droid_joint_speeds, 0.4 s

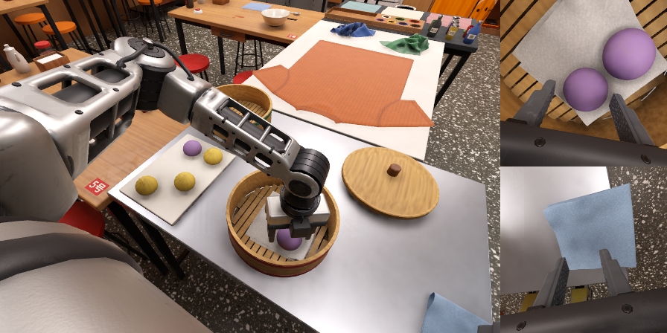R joints 81 72 -105 121 -100 63 53, 343 -261 876, 2 17 -99, -6 -98 -17, 40. L joints 79 31 -111 109 72 -69 -60, 357 96 830, 0 0 -100, 59 -81 0, 70. Torso joints 451. Base. Head 32 48. Camera 107 42 1322, 57 35 -74, 53 -85 0

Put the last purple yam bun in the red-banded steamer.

[0.00, 0.00, 0.00, 0.00, 0.00, 0.00, 0.00, 0.63, 0.18, 0.10, 0.14, 0.18, 0.19, -0.17, 0.03, 0.32, 0.000, 0.000, 0.000, 0.000, 0.00, 0.00]
